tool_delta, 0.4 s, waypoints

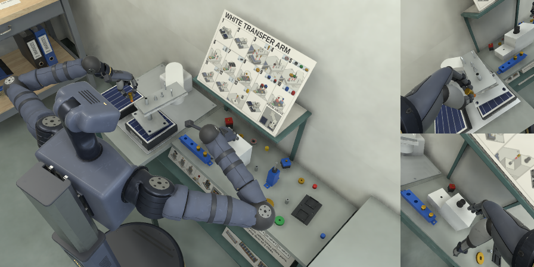R 62 1151 854, 0 100 0, 56 0 83, 96, tips 15 -12 123, 21 106 124, 4 106 125, -13 107 122, -28 104 102. L -324 1112 1112, 13 98 -14, -81 3 -58, 10, tips 15 -33 124, 24 -57 125, 6 -59 125, -10 -43 56, -22 -42 51. Base. Camera 2101, -1 78 62, 100 2 0

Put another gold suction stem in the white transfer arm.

R500500500 L456497569503498487490t500489497i499504498m500507497r500500500l500500500 B500500500
